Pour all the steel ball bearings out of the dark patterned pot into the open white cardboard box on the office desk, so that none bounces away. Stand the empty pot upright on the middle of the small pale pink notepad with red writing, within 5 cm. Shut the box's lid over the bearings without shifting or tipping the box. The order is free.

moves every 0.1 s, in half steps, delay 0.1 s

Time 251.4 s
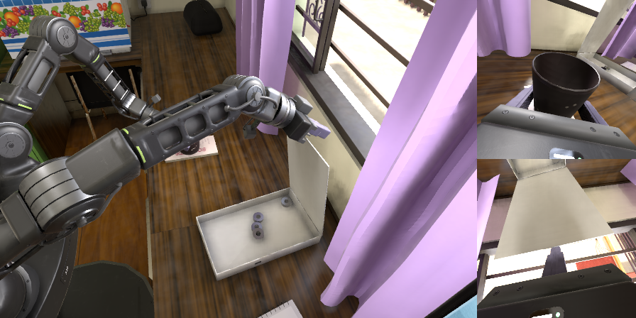C546 R555626393574560528464500593000e436594323 L461701468587542474471500404087e378596458

R450510475499500502500
R441516474498500506500
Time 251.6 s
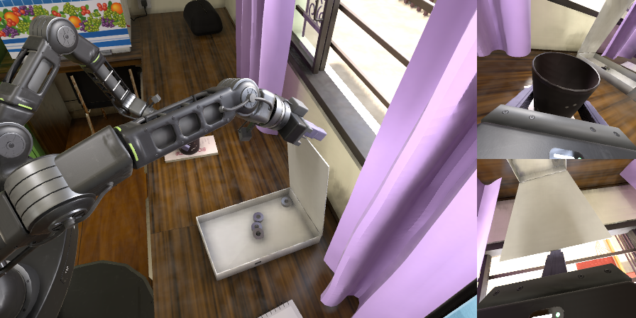C546 R551627392575560528464500593000e434588319 L461701468587542474471500404091e378596458

R430522470497500508500
R419530466497500509500
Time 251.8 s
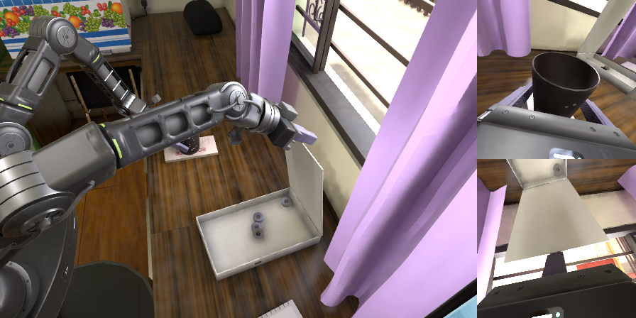C546 R545628389574561528464500593000e430583315 L461701468587542474471500404109e378596458

R415538464496500511500
R415542464495500513500 L496496499
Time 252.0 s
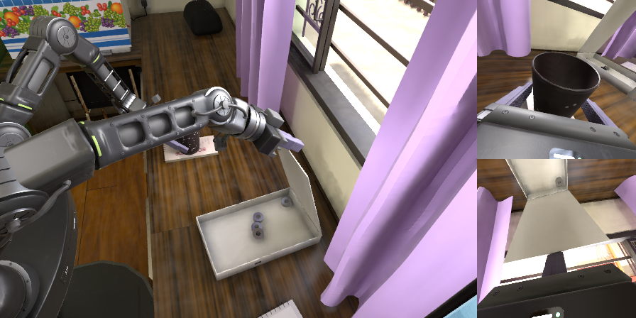C546 R536631386572564528464500593000e424577311 L461701468587542474471500404110e378596458

R416550467495500513500 L482490504
R418554468496500511500 L464484510
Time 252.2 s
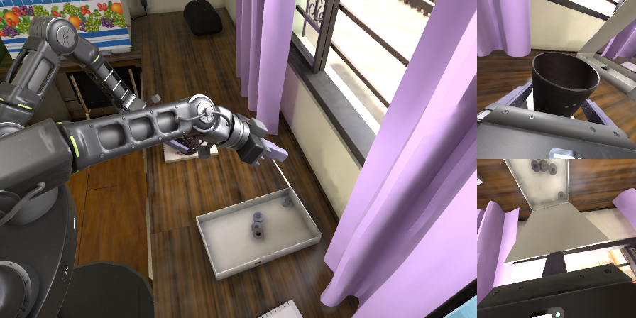C546 R527636382569567527464500593000e420573307 L461701468587542474471500404110e378596458

R422560469496500511500 L441472516
R426564470495500513500 L422462520
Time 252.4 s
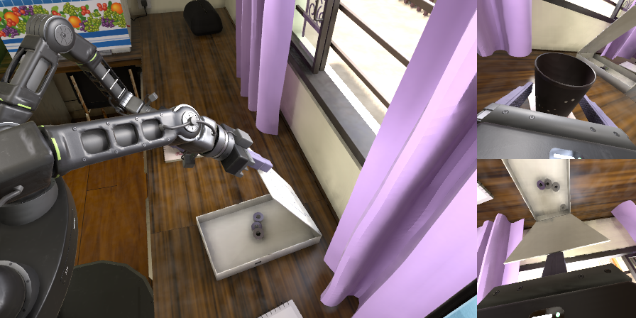C546 R518642379567570526464500593000e415570304 L458699469587542474472500404110e376594458

R429568472495500513500 L417458523
R434572471495500513500 L421460522500502500500
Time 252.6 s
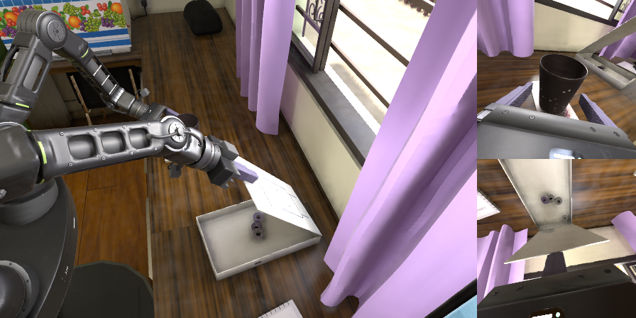C546 R510649376563573525464500593000e413568302 L449695472587542474472500404110e372591456

R438578473495500513500 L439468516
R444582477495500513500 L460480509
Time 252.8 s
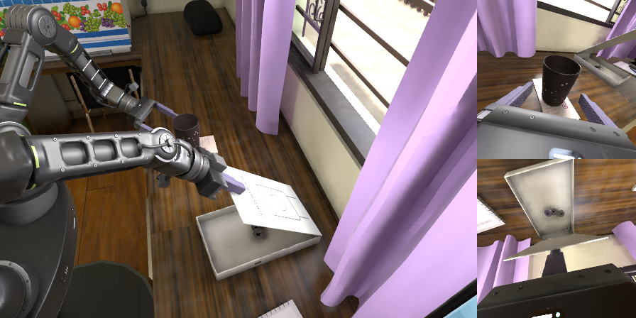C546 R503657373560577523464500593000e411567301 L440691475587542474472500404110e368587455

R451586482496500511500e515508512 L482490504
R458590482496500511500
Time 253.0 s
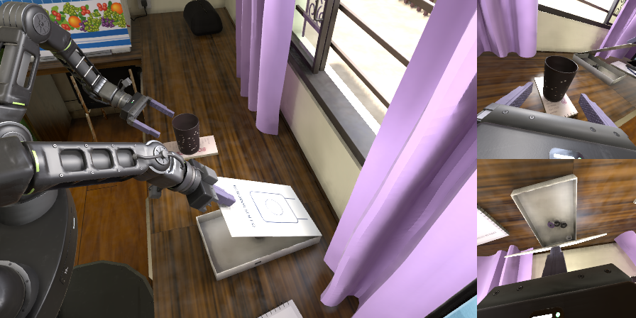C546 R497666371556580522464500593000e411567302 L436689476587542474471500404110e366586454

R464590482496500511500
R471582487496500511500
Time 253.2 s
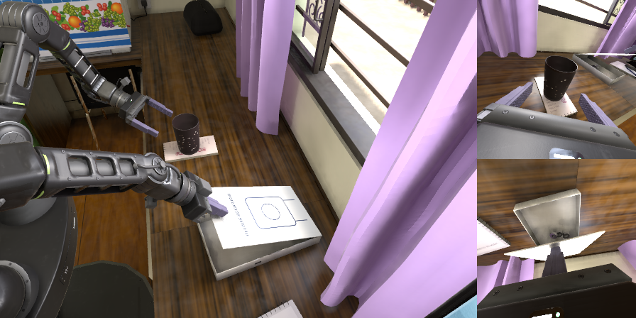C546 R492677369553582521464500593000e413568303 L435689476587542474471500404110e365586454

R476572489497500509500
R482560491497500508500
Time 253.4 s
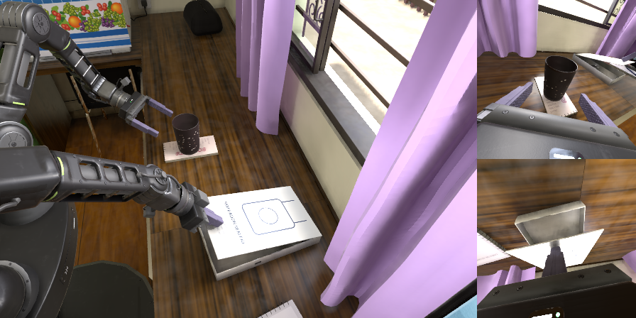C546 R489686368550585519464500593000e416570307 L435689476587542474471500404110e365586454

R488550493498500506500
R493542495499500504500
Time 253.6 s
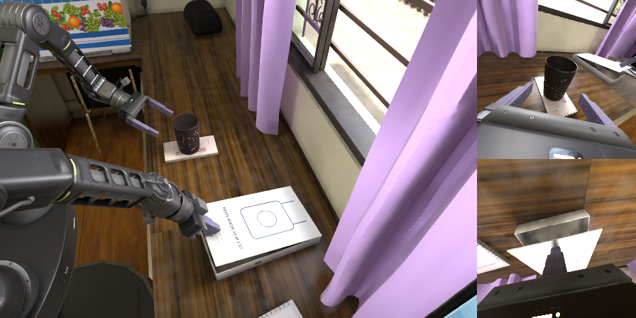C546 R487693367547586518464500593000e418572310 L435689476587542474471500404110e365586454

R495528496499500504500
R496514499
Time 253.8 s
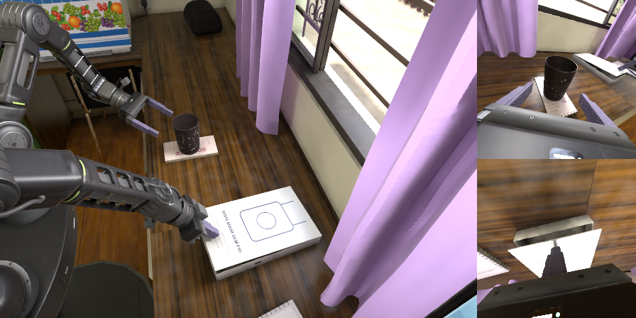C546 R486698366546587517464500593000e420574313 L435689476587542474471500404110e365586454

R498506499
R499506497
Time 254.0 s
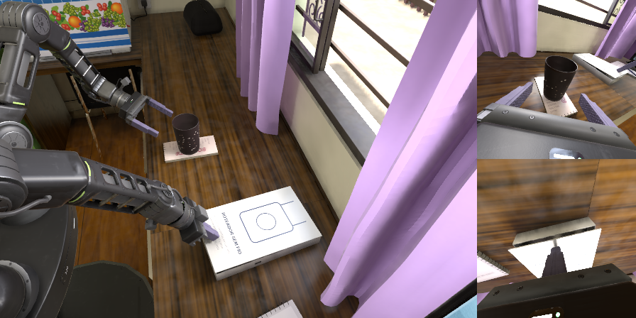C546 R486700366545588517464500593000e421575314 L435689476587542474471500404110e365586454

R499506497
R499508497
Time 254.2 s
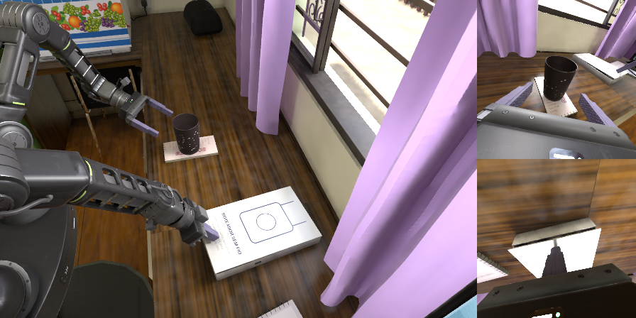C546 R486701366545588517464500593000e421575314 L435689476587542474471500404110e365586454

R499506497499498502500
R499506497
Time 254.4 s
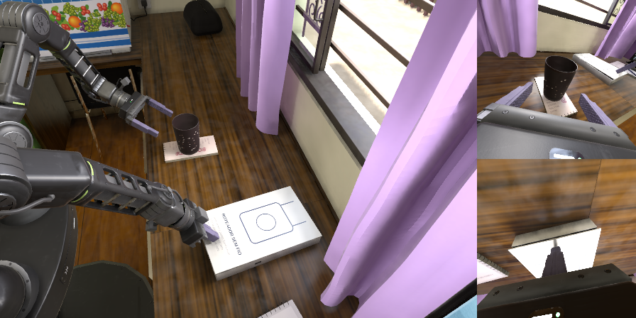C546 R486702366545588517464500593000e421575315 L435689476587542474471500404110e365586454

R499506497
R496506499
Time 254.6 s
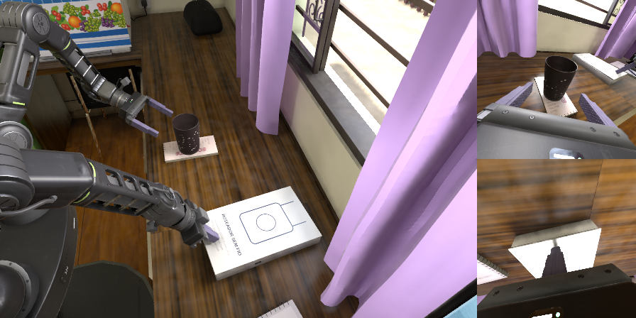C546 R486702366544588517464500593000e422576315 L435689476587542474471500404110e365586454

hold
hold
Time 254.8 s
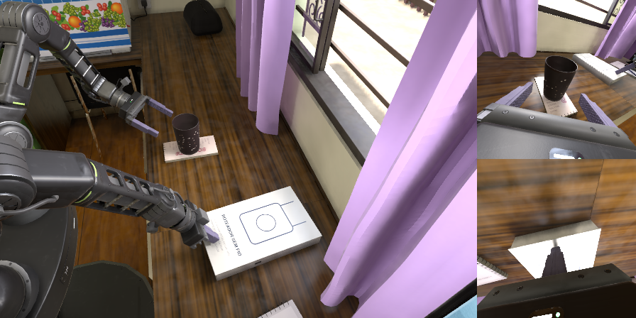C546 R486703366544588517464500593000e422576315 L435689476587542474471500404110e365586454

R499500497
hold
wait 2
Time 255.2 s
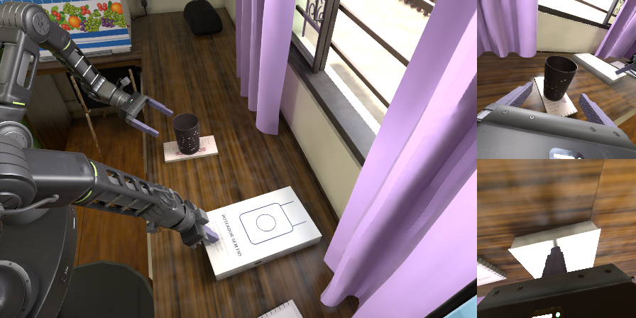C546 R486703366544588517464500593000e422576316 L435689476587542474471500404110e365586454

L500496496
hold
hold
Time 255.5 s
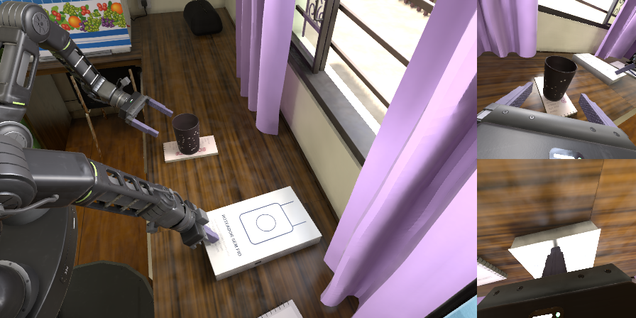C546 R486703366544588517464500593000e422576316 L435689476587542474471500404110e365586454

L499498497
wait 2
R499480497500500500540
R499458497500500500540
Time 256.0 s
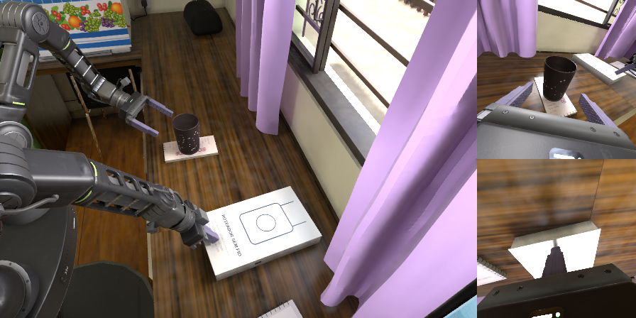C546 R486703366544588517464500593000e422576316 L435689476587542474471500404110e365586454

R498436499500500500540
R499420497500500500540
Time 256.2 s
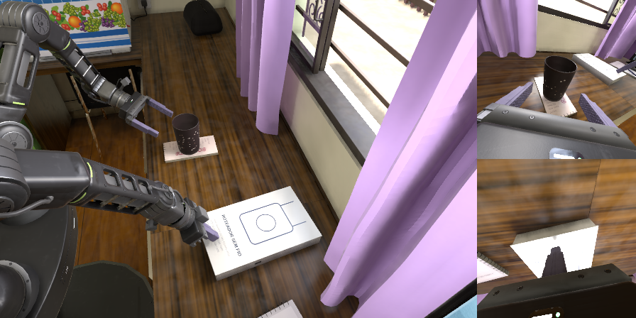C546 R486699366544588517464500593000e421574312 L436689476587542474471500404110e365586454

R501410498500500500540
R501410498500500500540
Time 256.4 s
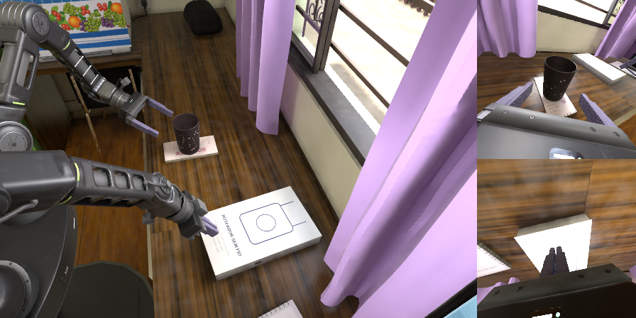C546 R486690366544588517464500593008e418571307 L435689476587542474471500404110e365586454

R498416499500500500540
R498428499500500500540
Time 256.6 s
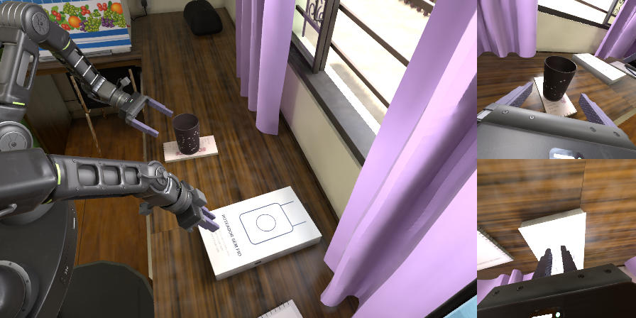C546 R486681366544588517464500593026e415569301 L435688476587542474471500404110e365586454

R501448498500500500540
R499468497500500500540
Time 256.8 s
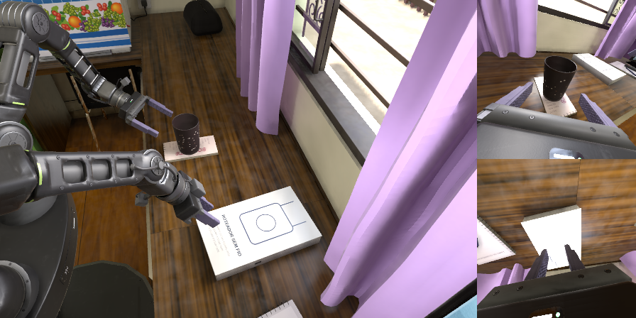C546 R486672366544588517464500593044e412567298 L435688476587542474471500404110e365586454

R498484499500500500540
R498496499500500500540
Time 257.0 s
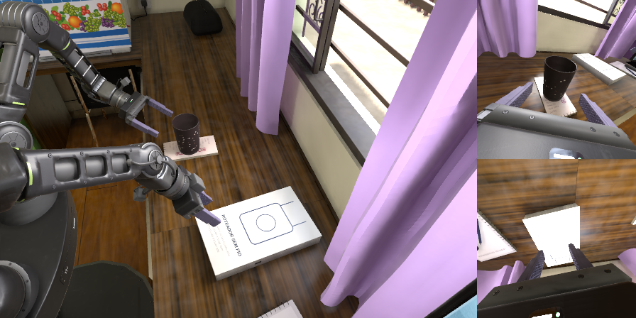C546 R486669366544588517464500593062e410567297 L435689476587542474471500404110e365586454

R499500497500502500539
hold
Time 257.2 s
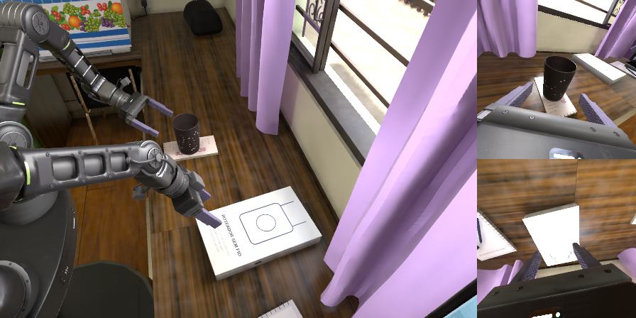C546 R486668367544588517463500593080e410567297 L435689476587542474471500404110e365586454

hold
hold
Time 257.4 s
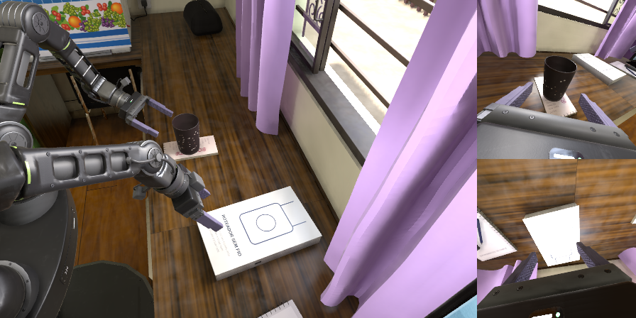C546 R486668366544588517464500593098e410567297 L435689476587542474471500404110e365586454

hold
hold
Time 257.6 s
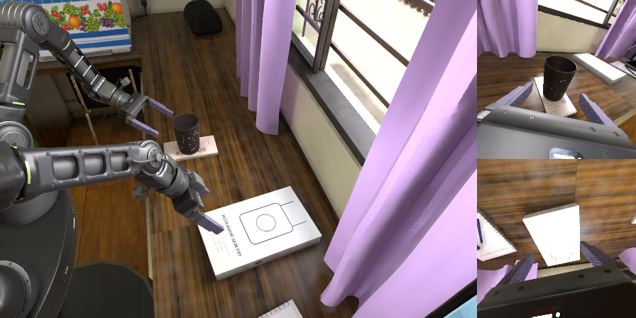C546 R486668366544588517464500593110e410567297 L435689476587542474471500404110e365586454

hold
hold
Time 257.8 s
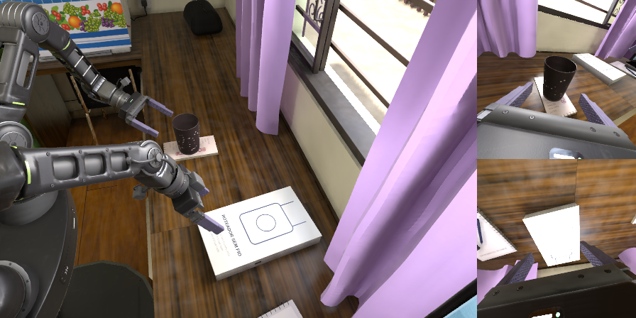C546 R486668366544588517464500593110e410567297 L435689476587542474471500404110e365586454

hold
hold
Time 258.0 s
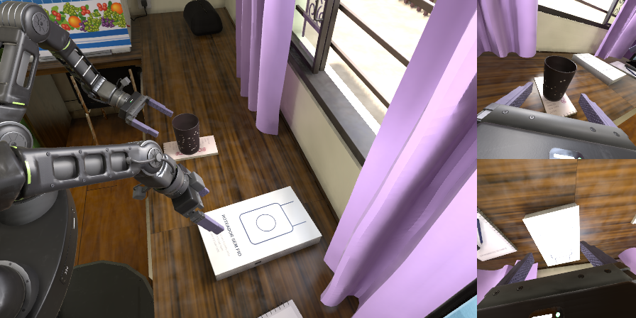C546 R486668366544588517464500593110e410567297 L435689476587542474471500404110e365586454

hold
hold
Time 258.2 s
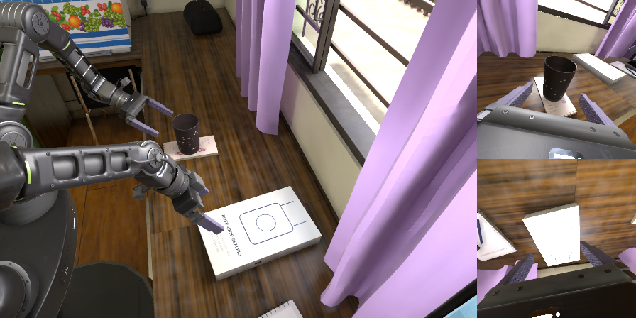C546 R486668366544588517464500593110e410567297 L435689476587542474471500404110e365586454

hold
hold
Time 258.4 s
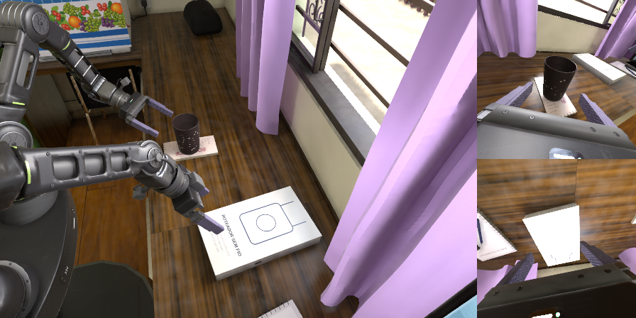C546 R486668366544588517464500593110e410567297 L435689476587542474471500404110e365586454

done
